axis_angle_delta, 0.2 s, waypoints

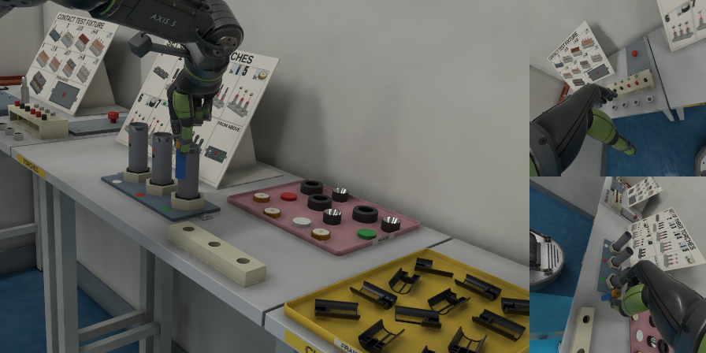R 235 -496 155, 0 0 -100, 65 76 0, 5, tips 15 32 124, 16 60 125, 7 44 67, -10 40 59, -21 40 54. L 389 215 182, 0 -1 -100, -100 0 0, 96, tips 15 12 123, 21 -106 124, 4 -106 125, -13 -107 122, -28 -104 102. Base. Camera -569 -1053 422, 85 43 -31, 47 -88 7

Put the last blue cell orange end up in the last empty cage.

right position: 2.8 3.8 1.7; rotation: -0.03 -0.10 -0.99 0.9; gripper: 0.0; thumb: 0.1 1.3 -0.4; index: 0.2 -1.2 -0.4; middle: 0.0 0.0 -0.3; ring: 0.0 0.1 -0.1; little: 0.0 0.1 -0.1
left position: 0.0 0.0 0.0; rotation: -0.43 0.90 -0.08 0.1
